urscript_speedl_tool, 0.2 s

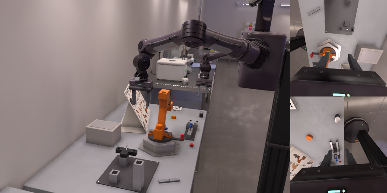R 433 541 1866, -12 89 -44, 96 0 -27, 42. L -5 428 1295, 2 100 5, -96 1 27, 61. Base. Camera 1525, 1 29 96, 100 -4 0

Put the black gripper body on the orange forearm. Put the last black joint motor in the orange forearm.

speedl(in_tool([0.121, 0.011, 0.045, 0.01, 0.38, -0.01]), a=5) # right
rq_move(152) # right
speedl(in_tool([0.146, 0.055, 0.150, 0.03, -0.02, 0.01]), a=5) # left
rq_move(100) # left
set_base([0.000, 0.000, 0.00])
